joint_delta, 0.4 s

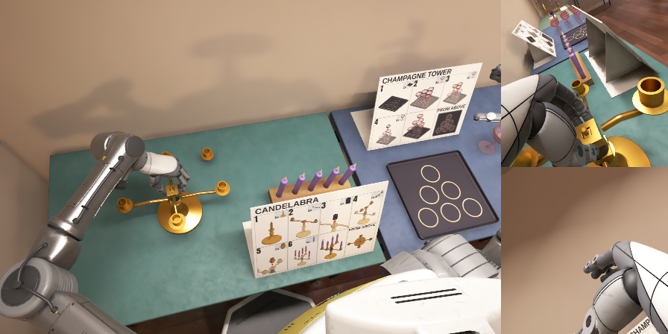R joints -17 37 80 116 -83 62 -138, 316 -593 558, 86 51 -11, 51 -80 30, 104, tips 9 -10 133, 25 112 135, 7 113 135, -11 113 131. L joints 65 47 -63 89 115 -74 -54, 598 128 209, -18 4 -98, 25 97 -1, 28, tips 15 -29 134, 26 -73 135, 7 -73 135, -11 -46 60. Torso joints 857. Base. Camera 185 170 1123, 36 -28 -89, -50 -86 7

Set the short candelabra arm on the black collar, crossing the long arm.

R500500500500500500500500 L499500500501499501500503t500501500i500498500m500498500r500500500 B500500500
